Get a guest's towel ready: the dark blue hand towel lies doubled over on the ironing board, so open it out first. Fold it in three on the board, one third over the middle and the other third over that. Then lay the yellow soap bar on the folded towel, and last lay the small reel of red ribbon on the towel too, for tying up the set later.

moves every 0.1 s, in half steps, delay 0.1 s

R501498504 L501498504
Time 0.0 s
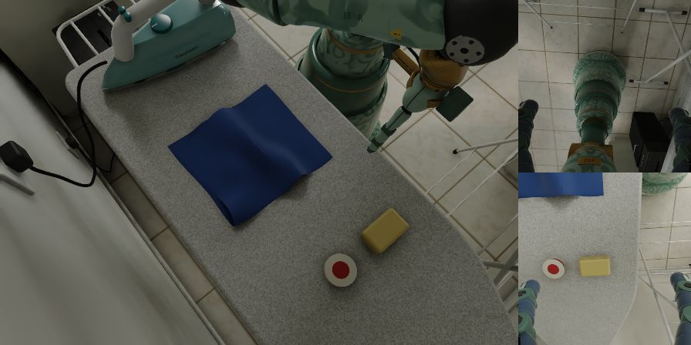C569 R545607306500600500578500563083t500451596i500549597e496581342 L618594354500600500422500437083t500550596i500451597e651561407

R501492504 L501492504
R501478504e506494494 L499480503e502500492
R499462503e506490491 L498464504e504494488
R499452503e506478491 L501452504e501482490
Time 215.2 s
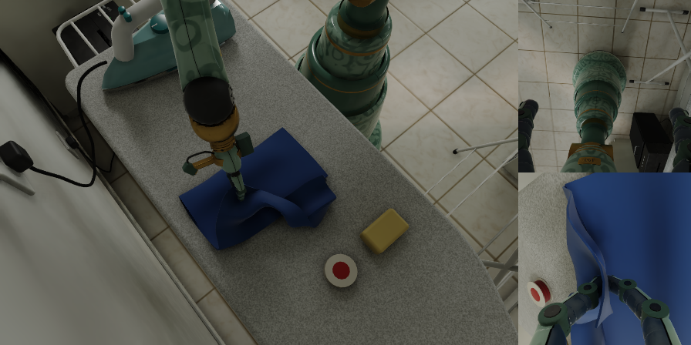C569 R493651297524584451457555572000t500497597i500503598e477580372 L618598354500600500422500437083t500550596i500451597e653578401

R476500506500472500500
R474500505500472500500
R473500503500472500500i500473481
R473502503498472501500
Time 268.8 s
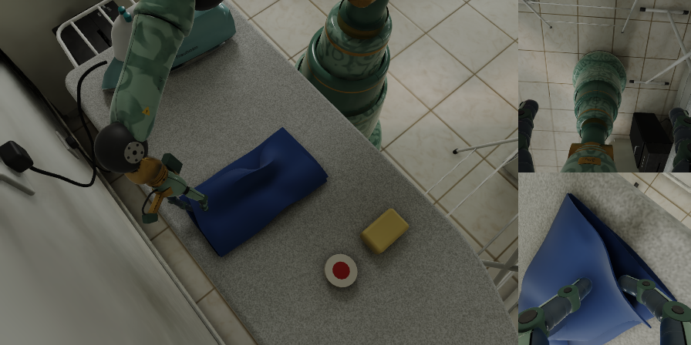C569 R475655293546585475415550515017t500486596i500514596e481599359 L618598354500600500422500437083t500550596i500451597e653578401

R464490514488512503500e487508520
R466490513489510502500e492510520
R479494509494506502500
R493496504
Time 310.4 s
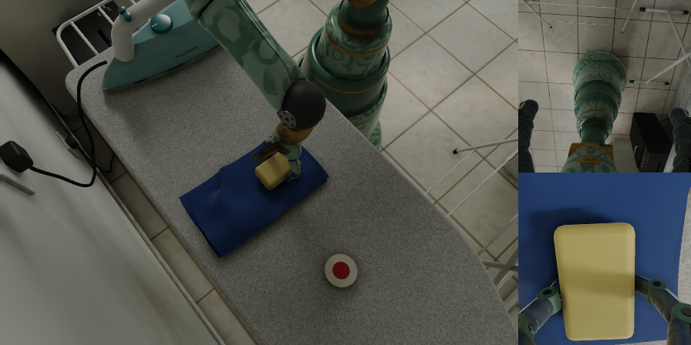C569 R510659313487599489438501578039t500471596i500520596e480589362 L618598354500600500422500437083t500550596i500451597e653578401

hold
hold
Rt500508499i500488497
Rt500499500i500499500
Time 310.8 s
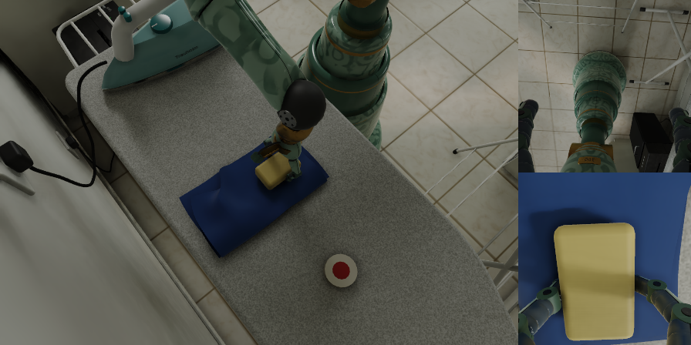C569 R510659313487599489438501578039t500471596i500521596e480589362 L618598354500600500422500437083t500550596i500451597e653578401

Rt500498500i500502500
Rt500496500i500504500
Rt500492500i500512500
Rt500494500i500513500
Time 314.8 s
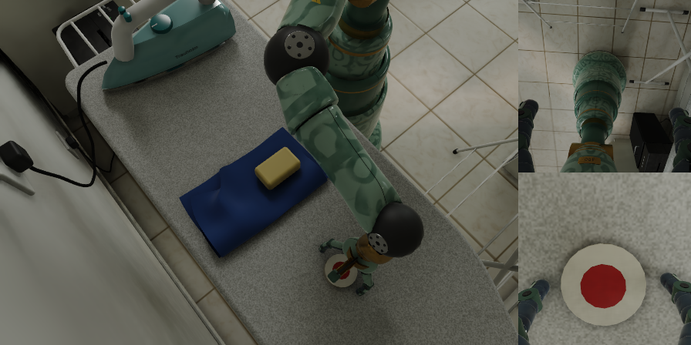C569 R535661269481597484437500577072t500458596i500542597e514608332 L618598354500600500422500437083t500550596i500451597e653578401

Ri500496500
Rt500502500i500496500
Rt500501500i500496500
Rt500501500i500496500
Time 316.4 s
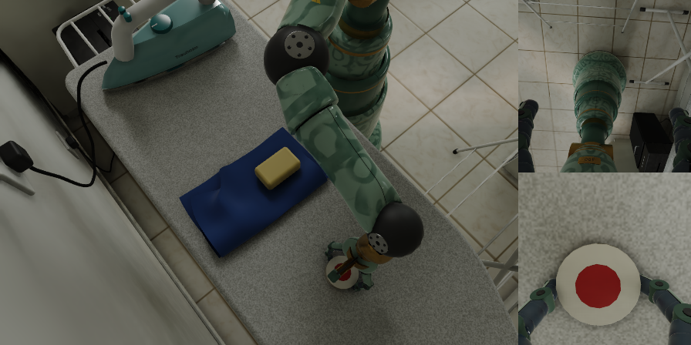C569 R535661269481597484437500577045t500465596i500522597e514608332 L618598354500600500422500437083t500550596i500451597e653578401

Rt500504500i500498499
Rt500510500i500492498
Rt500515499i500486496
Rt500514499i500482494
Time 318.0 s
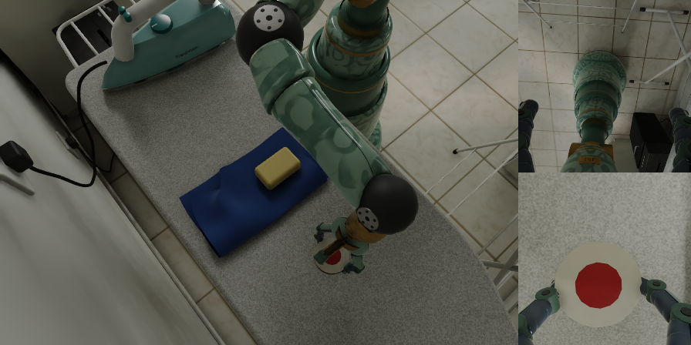C569 R525645276481597484437500577039t500470596i500520597e500601338 L618598354500600500422500437083t500550596i500451597e653578401

R421492566
R421494566
R421494566
R423500565
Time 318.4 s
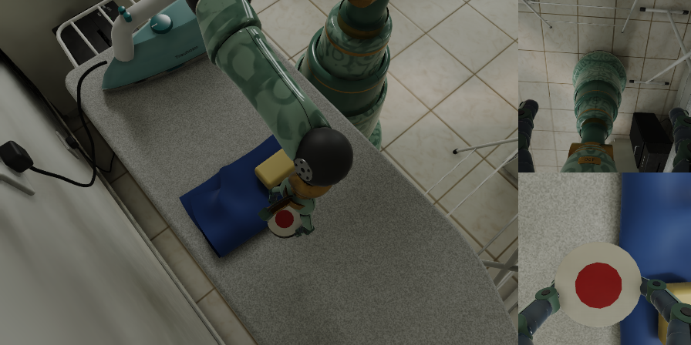C569 R507644290481597484437500577039t500470596i500520597e486592352 L618598354500600500422500437083t500550596i500451597e653578401

R432516557e467478552
R447534547
R469546530
R487552516
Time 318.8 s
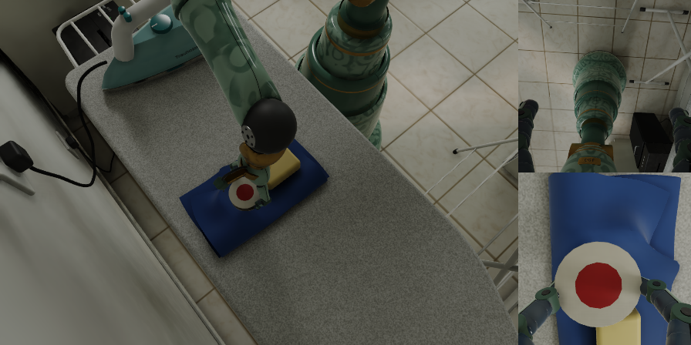C569 R495651299481597484437500577039t500470596i500520597e480588361 L618598354500600500422500437083t500550596i500451597e653578401

R498544508
R499532506
R501516504
Rt500513498i500481494
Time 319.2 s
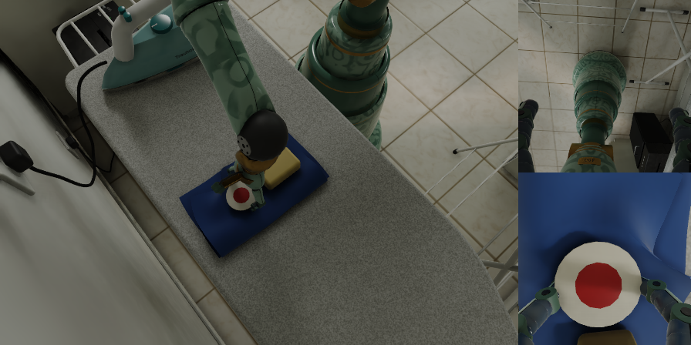C569 R495659300481597485437500577039t500470596i500520597e481589360 L618598354500600500422500437083t500550596i500451597e653578401

hold
hold
hold
hold
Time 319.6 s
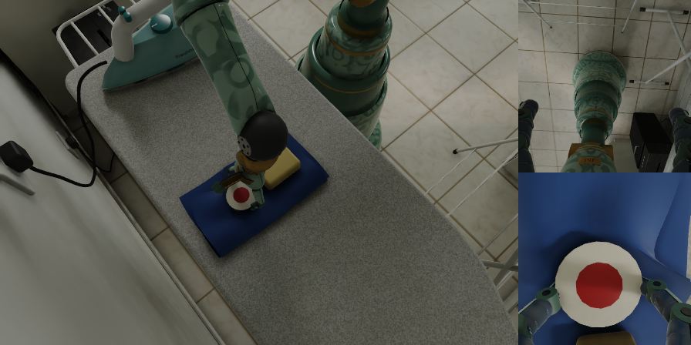C569 R495659300481597485437500577039t500471596i500521597e481589360 L618598354500600500422500437083t500550596i500451597e653578401

Rt500511499i500483495
Rt500502501i500497500
Rt500493501i500513501
Rt500490500i500518500
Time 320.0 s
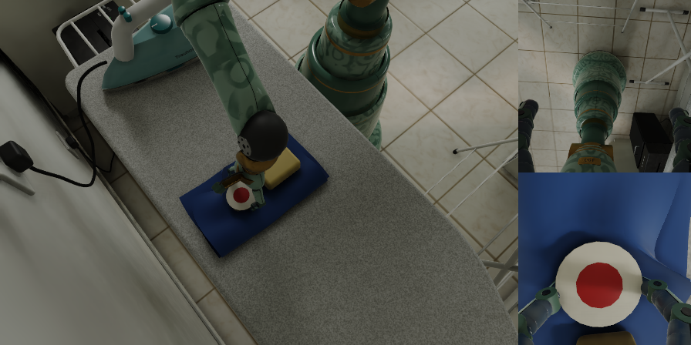C569 R495659300481597485437500577043t500469597i500524598e481589360 L618598354500600500422500437083t500550596i500451597e653578401

Rt500489500i500519499
Rt500494499i500511498
R499498503t500498500i500504499
hold
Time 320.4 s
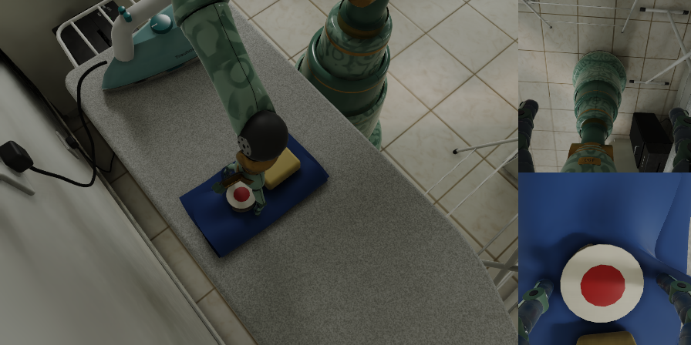C569 R495659300481597485437500577069t500460596i500540597e481589360 L618598354500600500422500437083t500550596i500451597e653578401

Ri500499500
hold
hold
R504466507
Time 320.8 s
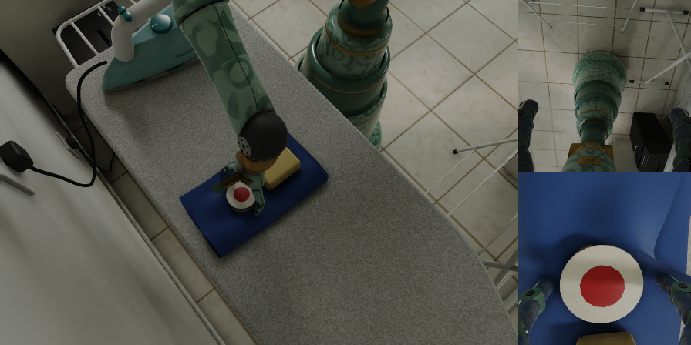C569 R495659300481597485437500577069t500460597i500539597e481589360 L618598354500600500422500437083t500550596i500451597e653578401

R510432508
R524412504
R540406495
R557412484e511514476
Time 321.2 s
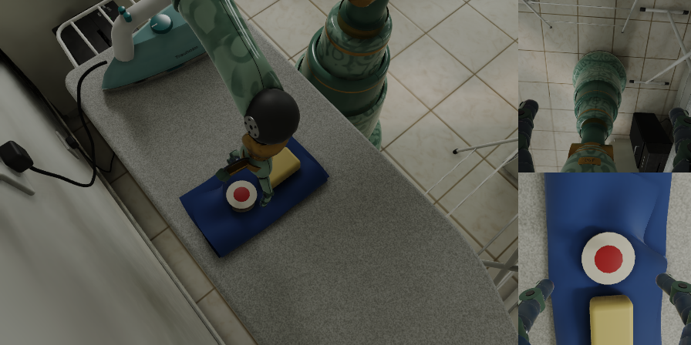C569 R500642300481597484437500577069t500460597i500539597e480587362 L618598354500600500422500437083t500550596i500451597e653578401

R568422477
R572428472
R571434473
R564440477
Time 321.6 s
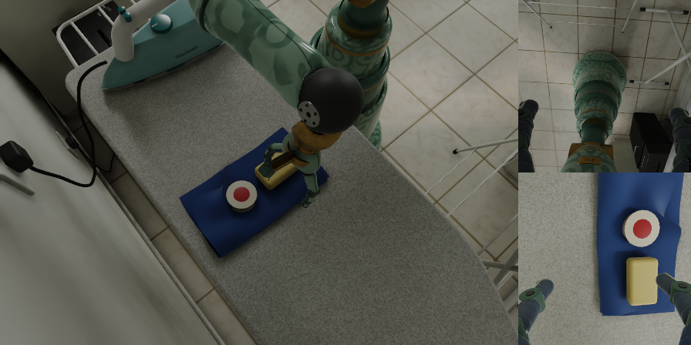C569 R515626294481597485437500577069t500460597i500539597e486592352 L618598354500600500422500437083t500550596i500451597e653578401

R555448481
R543460486
R534470490
R518482495
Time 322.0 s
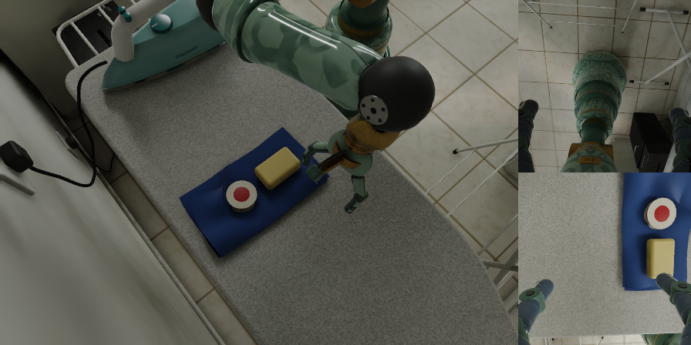C569 R525617290481597485437500577069t500460597i500539597e494595343 L618598354500600500422500437083t500550596i500451597e653578401

hold
hold
hold
hold
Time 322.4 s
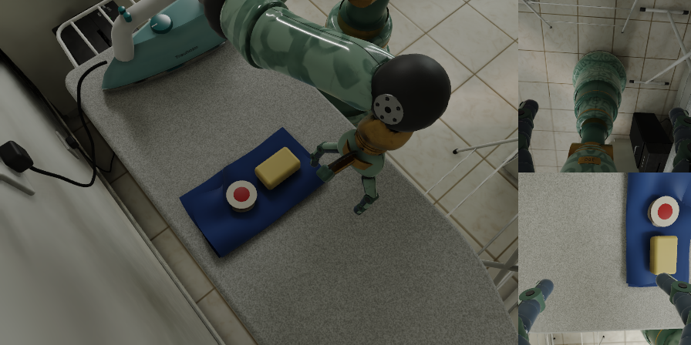C569 R526616290481597485437500577069t500460597i500539597e495595342 L618598354500600500422500437083t500550596i500451597e653578401

hold
hold
hold
hold
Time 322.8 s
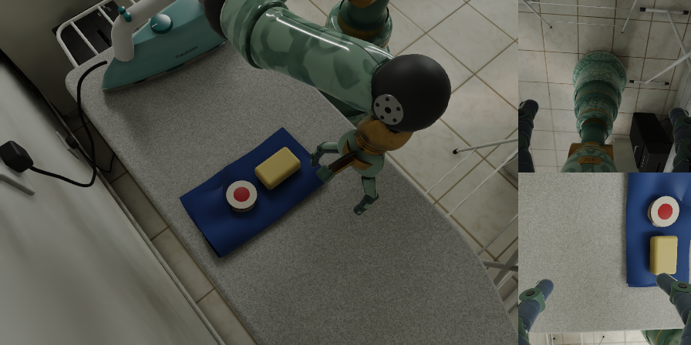C569 R526616290481597485437500577069t500460597i500539597e495595342 L618598354500600500422500437083t500550596i500451597e653578401

hold
hold
hold
hold
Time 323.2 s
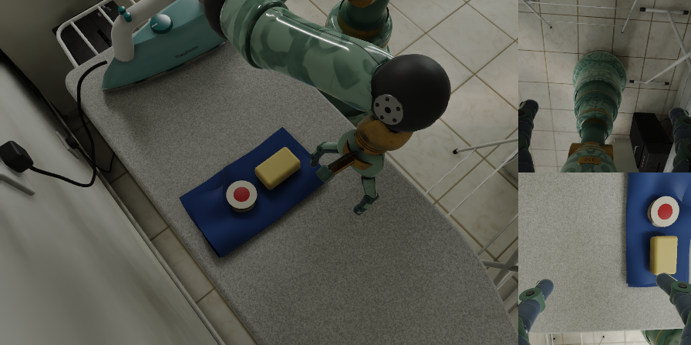C569 R526616290481597485437500577069t500460597i500539597e495595342 L618598354500600500422500437083t500550596i500451597e653578401

hold
hold
hold
hold
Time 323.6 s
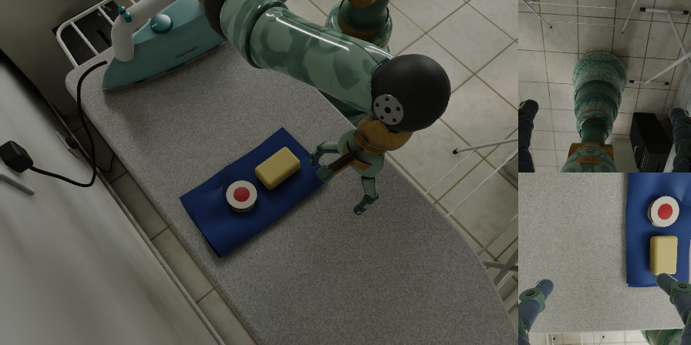C569 R526616290481597485437500577069t500460597i500539597e495595342 L618598354500600500422500437083t500550596i500451597e653578401

hold
hold
hold
hold
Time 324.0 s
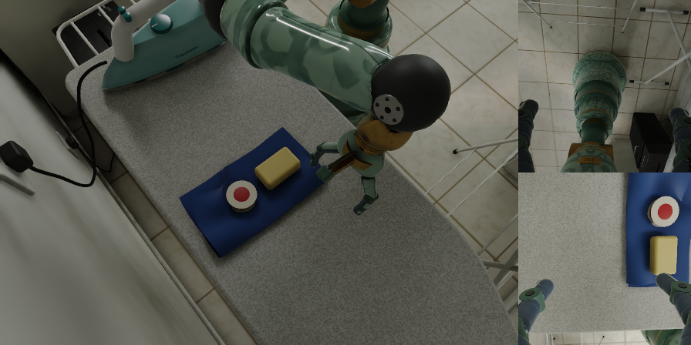C569 R526616290481597485437500577069t500460597i500539597e495595342 L618598354500600500422500437083t500550596i500451597e653578401

done
